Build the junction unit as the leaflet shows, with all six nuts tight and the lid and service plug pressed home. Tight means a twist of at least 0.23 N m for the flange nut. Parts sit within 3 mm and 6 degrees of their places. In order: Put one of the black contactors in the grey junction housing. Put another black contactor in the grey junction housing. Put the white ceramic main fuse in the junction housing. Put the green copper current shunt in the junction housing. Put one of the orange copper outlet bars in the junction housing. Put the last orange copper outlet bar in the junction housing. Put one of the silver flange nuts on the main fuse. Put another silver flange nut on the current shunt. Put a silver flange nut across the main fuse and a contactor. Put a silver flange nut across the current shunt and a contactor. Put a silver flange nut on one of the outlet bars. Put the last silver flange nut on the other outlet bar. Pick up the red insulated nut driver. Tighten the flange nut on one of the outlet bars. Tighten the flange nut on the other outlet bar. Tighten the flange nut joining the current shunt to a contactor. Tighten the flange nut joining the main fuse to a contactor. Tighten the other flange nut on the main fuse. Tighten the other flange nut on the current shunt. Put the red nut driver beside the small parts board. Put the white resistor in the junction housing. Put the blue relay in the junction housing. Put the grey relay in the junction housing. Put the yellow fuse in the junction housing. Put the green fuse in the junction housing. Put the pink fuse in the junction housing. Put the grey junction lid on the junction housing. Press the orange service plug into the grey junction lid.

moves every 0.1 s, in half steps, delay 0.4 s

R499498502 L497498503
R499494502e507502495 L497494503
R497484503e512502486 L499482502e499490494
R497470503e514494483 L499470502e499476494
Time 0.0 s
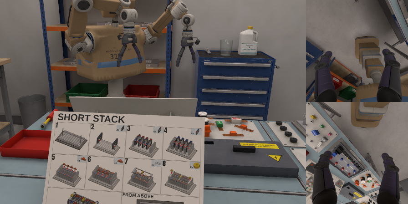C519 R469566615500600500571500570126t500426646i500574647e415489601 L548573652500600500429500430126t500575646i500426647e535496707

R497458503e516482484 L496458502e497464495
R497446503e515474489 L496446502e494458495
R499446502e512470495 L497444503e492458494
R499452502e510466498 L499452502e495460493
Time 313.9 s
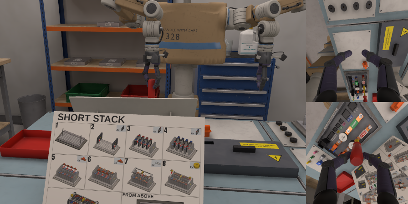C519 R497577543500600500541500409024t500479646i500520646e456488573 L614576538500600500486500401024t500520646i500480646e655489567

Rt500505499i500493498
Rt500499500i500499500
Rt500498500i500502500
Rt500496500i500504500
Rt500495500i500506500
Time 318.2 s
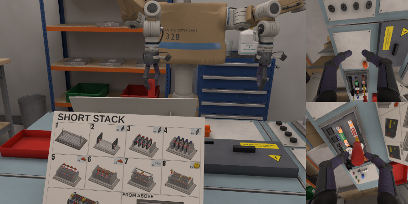C519 R498577543500600500449500414038t500472646i500527646e464475577 L614576538500600500486500401024t500520646i500480646e655489567

R497498503498594499500t500513495i500482494
R499498502498610499500t500522490i500470486
R497498503500612500500t500522490i500468485
R499498504500612500500t500521491i500470486
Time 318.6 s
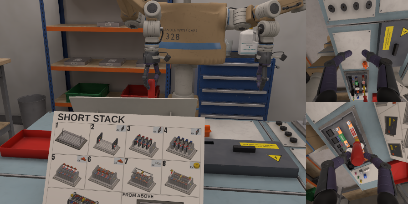C519 R497577543500600500437500423028t500478646i500523646e463476576 L614576538500600500486500401024t500520646i500480646e655489567

R500498503500612500500t500520492i500471487
R499496502500612500500t500519492i500472488
R497496503500612500500t500518493i500473489e498516493
R499498504500612500500
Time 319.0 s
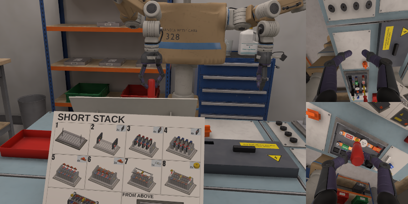C519 R497577543500600500400500492024t500481645i500521645e459481575 L614576538500600500486500401024t500520646i500480646e655489567

R499498504500612500500i500474489
R497498503500612500500t500517493
R497498503500610500500t500517494i500476490e501512496
R497498503500614500500t500516494e504502498
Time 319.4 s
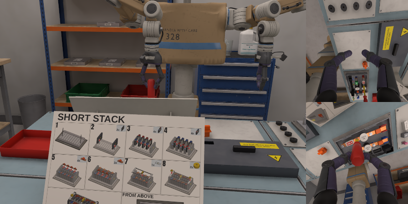C519 R497577543500600500427500568024t500480645i500521646e458485573 L614576538500600500486500401024t500520646i500480646e655489567

R499498504499614502500i500476491
R499498504500612500500i500477491e506500499
R497498503500612500500t500515494i500478491
R497498503500610500500i500478492e504502498
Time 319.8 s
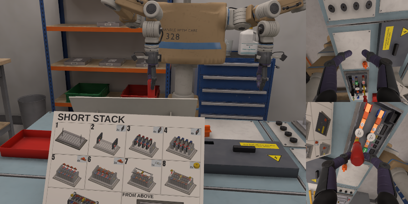C519 R497577543500600500501500600024t500480645i500521646e457487573 L614576538500600500486500401024t500520646i500480646e655489567

R499498502500610500500t500514495i500479492
R499498502500612500500e506498499
R497498503500610500500
R499498504500612500500e500500500
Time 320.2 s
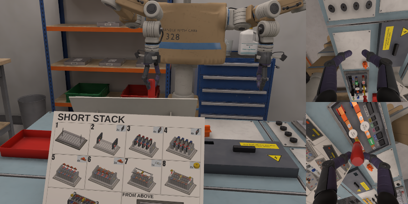C519 R497577543500600500568500573024t500480645i500521646e457488572 L614576538500600500486500401024t500520646i500480646e655489567

R497498503500614500500e500500500
R497498503500610500500e503498500
R497498503498610499500e498504499
R499498504500612500500
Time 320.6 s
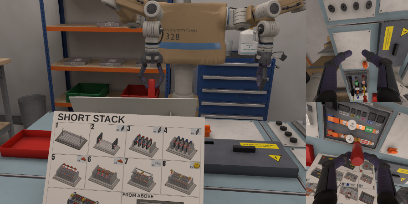C519 R498577543500600501599500488024t500480645i500521646e457488572 L614576538500600500486500401024t500520646i500480646e655489567

R499498504500604500500e498514496
R497498503500564500500
hold
hold
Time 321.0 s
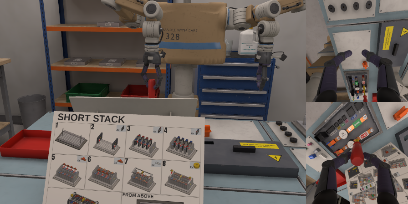C519 R497577543500600500558500418024t500480645i500521646e456489572 L614576538500600500486500401024t500520646i500480646e655489567

hold
Rt500507498i500490497
Rt500499500i500499500
Rt500498500i500502500e504494501
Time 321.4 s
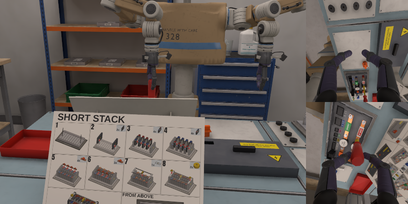C519 R497577543500600500522500403024t500480645i500521646e456490572 L614576538500600500486500401024t500520646i500480646e655489567

Rt500496500i500504500
Rt500497500i500504500
hold
Rt500497500
Ri500501500
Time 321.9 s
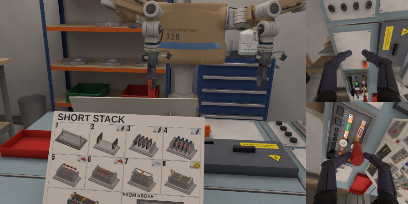C519 R497577543500600500523500403029t500477646i500523646e456489572 L614576538500600500486500401024t500520646i500480646e655489567

R499496504500492500500t500498500
R497498503500478500500i500501500e509488502
R497498503498450499500t500499500
R499498502498416499500
R497498503500396500500
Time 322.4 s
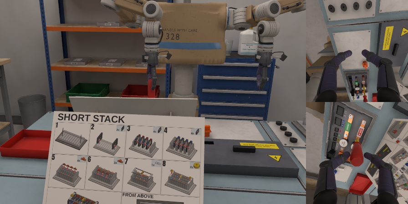C519 R497577543500600501523500403036t500473646i500526646e456488572 L614576538500600500486500401024t500520646i500480646e655489567

R497496503500390500500
R497496503500388500500
R497498503500386500500
R500498503500388500500
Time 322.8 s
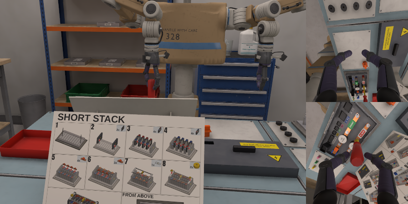C519 R498578543500600500565500424037t500472646i500526646e457485573 L614576538500600500486500401024t500520646i500480646e655489567

R499498504500386500500e516480506
R497496503500388500500
R497496503500388500500
R497498503500386500500
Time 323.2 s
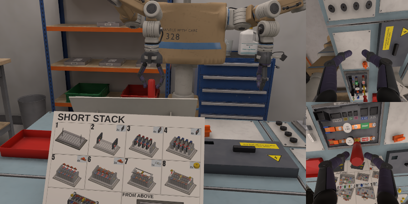C519 R497577543500600501600500498038t500472646i500527646e460482574 L614576538500600500486500401024t500520646i500480646e655489567

R497498503498390499500e503500500
R497498503498390499500e497508497
R497498503500386500500
R497498503500388500500e504502498
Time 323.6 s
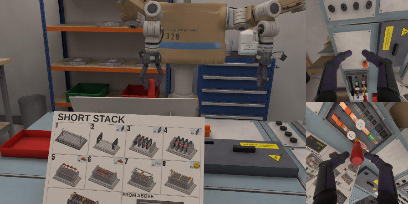C519 R498577543499600501567500574038t500472646i500527646e463477576 L614576538500600500486500401024t500520646i500480646e655489567

R499498504500386500500e500504497
R497498503500388500500e498508496
R499498502500386500500
R499498502500386500500e501502498
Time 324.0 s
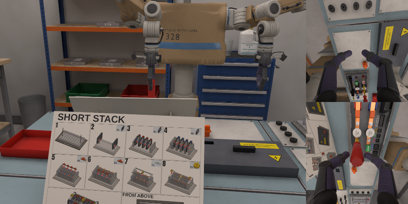C519 R497577543500600500491500600038t500472646i500527646e462477576 L613576538500600500486500401024t500520646i500480646e655489567

R499496504500388500500
R497498503500388500500e498504499
R497498503500386500500e497506497
R497498503500386500500e497506497
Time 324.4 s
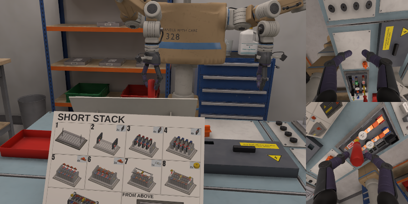C519 R498577543500600500419500559038t500472646i500527646e462478576 L614576538500600500486500401024t500520646i500480646e655489567

R497496503500388500500
R497498503500388500500
R497498503500386500500
R497496503500414500500
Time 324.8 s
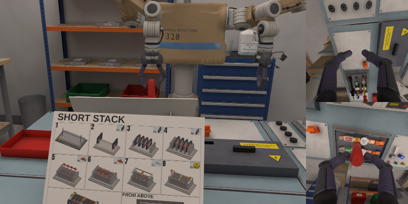C519 R497577543500600500402500479038t500472646i500527646e462478576 L614576538500600500486500401024t500520646i500480646e655489567

R497496503501458498500
hold
hold
hold
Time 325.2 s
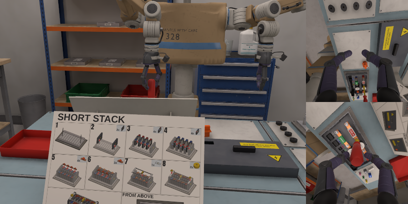C519 R497577543500600500449500414038t500472646i500527646e464475577 L614576538500600500486500401024t500520646i500480646e655489567

Rt500505500i500496500
R499498504499502502500
R499498504499512502500
R500498503500528500500t500504500i500496500
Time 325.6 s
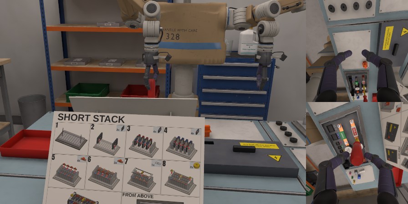C519 R497577543500600500458501409038t500472646i500527646e464475577 L614576538500600500486500401024t500520646i500480646e655489567

R499498502498564499500t500503499i500495499
R497498503498596499500t500515494i500479492
R496500505500612500500t500525488i500464482
R499498504500614500500t500527487i500463480
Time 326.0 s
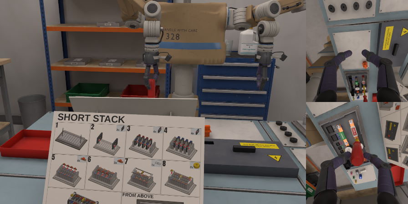C519 R498577543500600500449500414029t500477646i500523646e464475577 L614576538500600500486500401024t500520646i500480646e655489567

R500498503500616500500t500525489i500465482e494518492
R500498503500616500500t500523490i500467484
R497498503500618500500t500522491i500468485
R497498503500614500500t500521491i500469486
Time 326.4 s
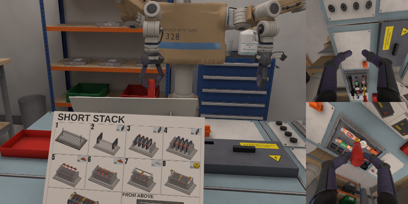C519 R497577543500600500403500474023t500480645i500520645e460479575 L614576538500600500486500401024t500520646i500480646e655489567

R497498503500614500500t500520492i500470487
R499498504500614500500i500471487
R499498504500616500500t500519492i500472487e498520493
R497498503500614500500t500519493i500472488
